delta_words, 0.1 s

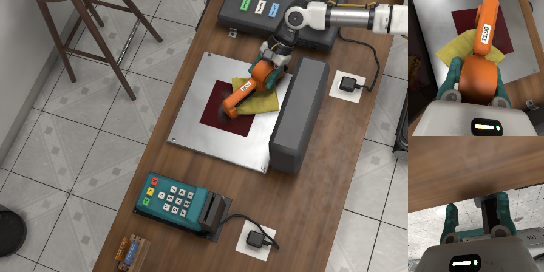R 392 1198 911, -1 100 0, 36 0 93, 72. L -15 1186 634, -50 74 -45, -66 1 75, 50. Camera 1256, -13 92 37, 99 14 0

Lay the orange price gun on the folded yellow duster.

R right 0 L down 1 open 4
